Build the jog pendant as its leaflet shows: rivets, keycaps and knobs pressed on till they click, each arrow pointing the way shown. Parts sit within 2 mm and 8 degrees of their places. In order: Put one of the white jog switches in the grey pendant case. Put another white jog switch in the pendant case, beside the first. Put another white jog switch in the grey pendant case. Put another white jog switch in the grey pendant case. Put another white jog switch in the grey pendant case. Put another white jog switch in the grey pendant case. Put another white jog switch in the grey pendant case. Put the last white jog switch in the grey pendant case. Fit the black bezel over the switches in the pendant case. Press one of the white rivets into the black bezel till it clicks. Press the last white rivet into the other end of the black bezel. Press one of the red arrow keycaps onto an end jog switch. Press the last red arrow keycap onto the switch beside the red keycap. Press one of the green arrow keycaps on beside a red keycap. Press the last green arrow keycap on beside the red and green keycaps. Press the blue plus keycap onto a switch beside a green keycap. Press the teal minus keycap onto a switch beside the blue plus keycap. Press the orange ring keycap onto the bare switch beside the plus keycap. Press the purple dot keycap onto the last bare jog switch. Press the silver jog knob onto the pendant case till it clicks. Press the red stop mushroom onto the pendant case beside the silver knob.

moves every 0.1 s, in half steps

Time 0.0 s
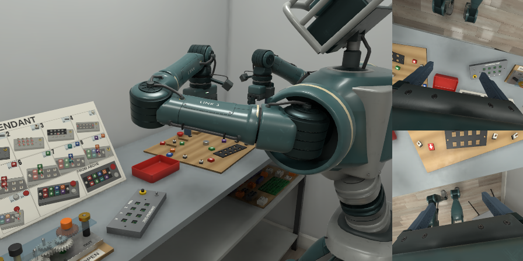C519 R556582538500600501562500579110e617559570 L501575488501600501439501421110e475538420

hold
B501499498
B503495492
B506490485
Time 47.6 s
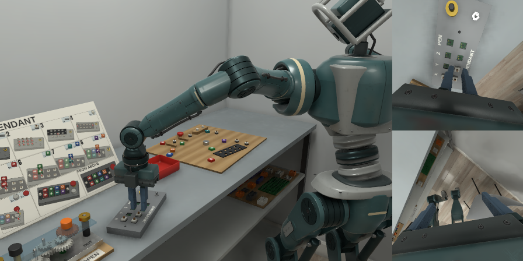C519 R665582604500600501599500517110e732559588 L458620449499600500597501475020e524529448

L506474548500496500500
L509490578500492500500e494476513
L511500598500492500500
L514500605500492498500
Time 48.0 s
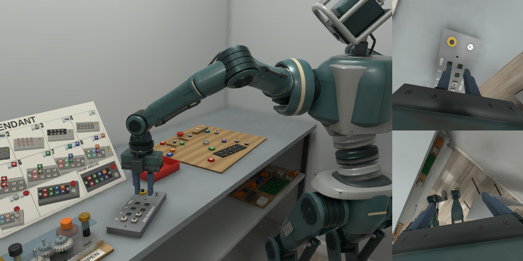C519 R665582604500600501599500517110e732559588 L460617464499600500598501480029e523523451

L515500609500490498500
L515500611500490500500
L514500607502490500500
L514500607502490500500
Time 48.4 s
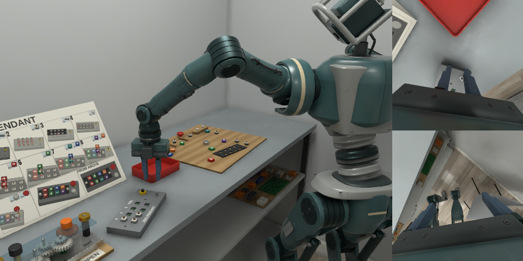C519 R665582604500600501599500517110e732559588 L463617490499600500599501487029e517518459

L513500609500492500500e468500538
L513500611500492500500
L513500609500490500500
L512500607500490500500
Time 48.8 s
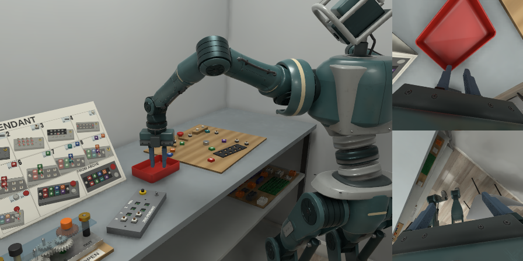C519 R665582604500600501599500517110e732559588 L466617514499600500600501494029e510519468

L513500609500492500500
L513500609500492500500
L513500609502490500500
L513500609502490500500e463548547
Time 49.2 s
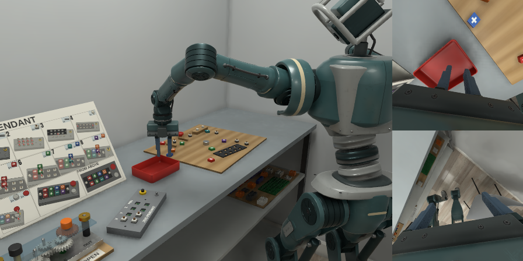C519 R665582604500600501599500517110e732559588 L468617537500600500600500501029e502524479

L512500607500490500500e464558551
L513500609500492500500e467566554
L513500609500492500500
L511500610500492502500
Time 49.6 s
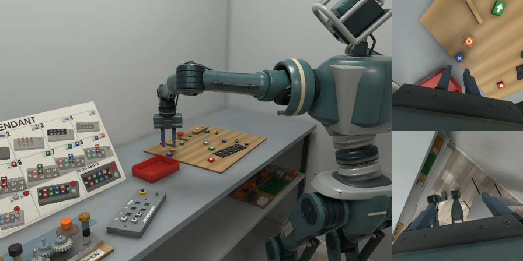C519 R665582604500600501599500517110e732559588 L471617560500600500600500507029e495538491

L511500612500490502500
L513500611502490502500
L513498609502492500500
L513500609500492500500
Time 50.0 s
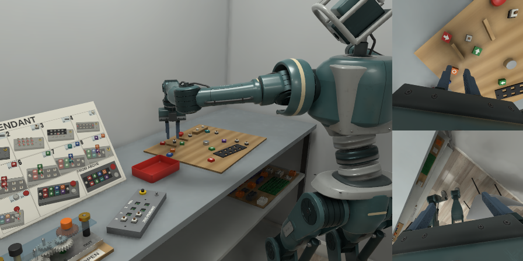C519 R665582604500600501599500517110e732559588 L474617584501600501599499514029e493557508

L511508602500492502500
L511516585500494502500
L505524552500496502500
L502528524
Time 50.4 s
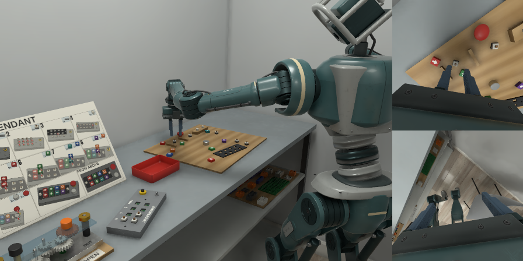C519 R665582604500600501599500517110e732559588 L476621599500600500598500519029e496567526

L499522506
L500512500
hold
L500502500
hold
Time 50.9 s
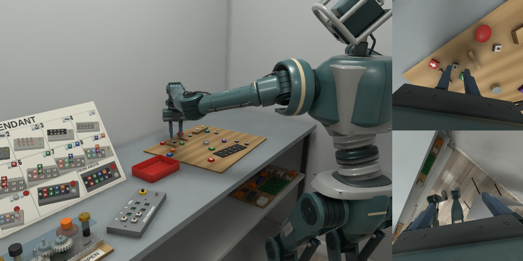C519 R665582604500600501599500517110e732559588 L476623599500600500598500519029e497568527

hold
hold
L496500501500504500500
L494500501500508500500
L492506501500510502500
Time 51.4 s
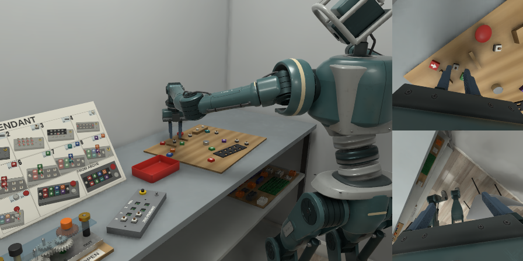C519 R665582604500600501599500517110e732559588 L475623599500600500599500516029e497568527

L490514502500512502500
L492518501
L498516500
L500510500
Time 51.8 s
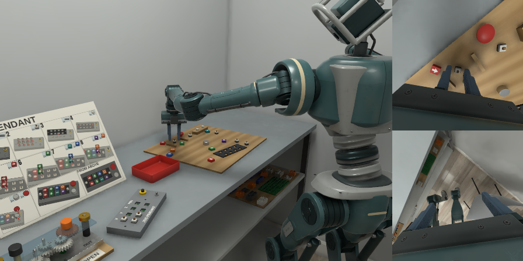C519 R665582604500600501599500517110e732559588 L474626599499600500599501511029e497569528

L500506500
hold
hold
L500500500500500500471
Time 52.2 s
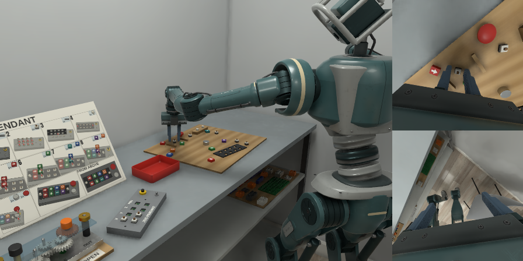C519 R665582604500600501599500517110e732559588 L474627599499600500599501511029e498569528

hold
hold
hold
hold
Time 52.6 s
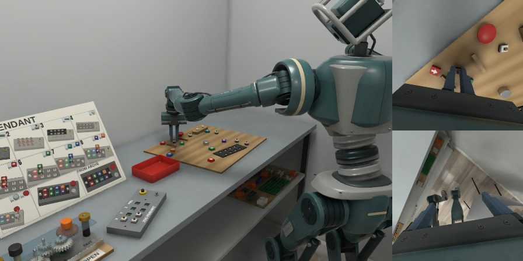C519 R665582604500600501599500517110e732559588 L474627599499600500599501511012e498569528

hold
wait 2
L500488500
L500474498
L498452490500502500500
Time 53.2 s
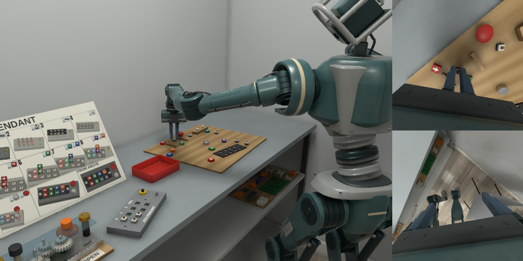C519 R665582604500600501599500517110e732559588 L474624599499600500599501510012e497568528

L496438476
L491448447500504500500
L488472417500506500500
L484492395500506498500
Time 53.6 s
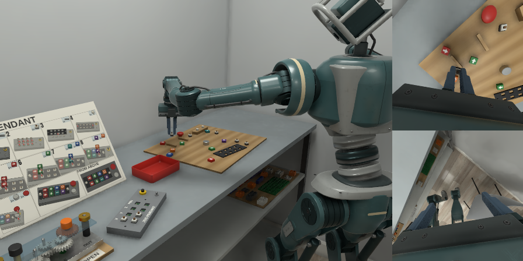C519 R665582604500600501599500517110e732559588 L472614586498600501600502507012e494561516

L485498391500506498500
L483500389500508498500
L483502389498508498500
L483502389498506498500e518414426
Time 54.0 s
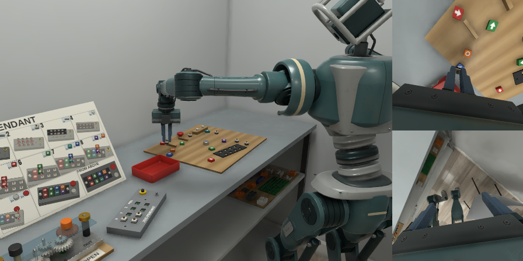C519 R665582604500600501599500517110e732559588 L468614565499600501600501502012e493544496

L485502391500506498500
L483500391500508498500
L483500389500508498500
L483500391500508500500
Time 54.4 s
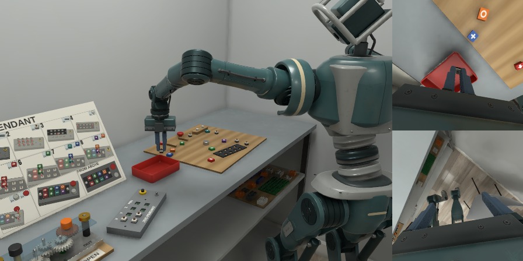C519 R665582604500600501599500517110e732559588 L464614539499600501600501496012e499528483

L483500391500506500500
L483500391500506498500e534472450
L483500391500508498500
L483500391500508500500
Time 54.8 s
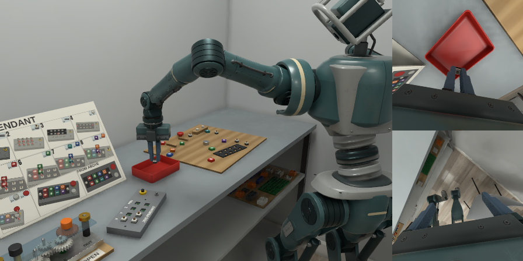C519 R665582604500600501599500517110e732559588 L461614516500600501600501490012e506521473

L483500391498508500500
L483500391498508500500
L481500392500506500500e529504458
L482500394500506500500e527510459
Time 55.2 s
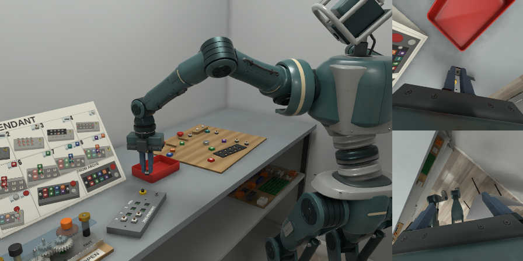C519 R665582604500600501599500517110e732559588 L457614493499600501599501486012e513519464

L484500393500508500500e526514461
L483500391500508500500
L481500390500508500500
L481500392498508500500
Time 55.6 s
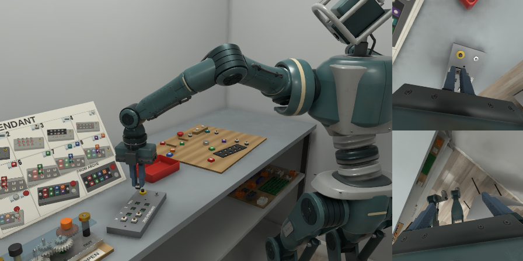C519 R665582604500600501599500517110e732559588 L454614469499600501598501480012e518523456

L482502396498508500500
L484510407500506500500
L487522425500504500500
L493530457
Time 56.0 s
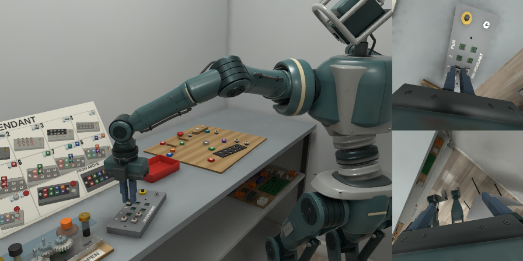C519 R665582604500600501599500517110e732559588 L451618451500600501597500476012e519529453

L495530483498502500500
L497522496
L500512500
hold
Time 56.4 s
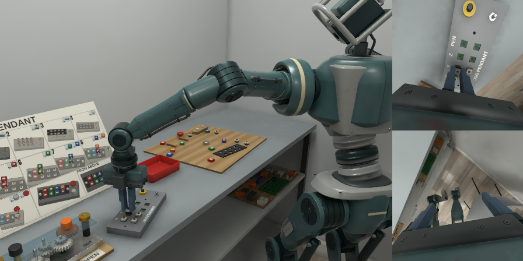C519 R665582604500600501599500517110e732559588 L451622450500600500597500475012e518533453

hold
L500500500
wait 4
L500504500
L500508500
L498510500
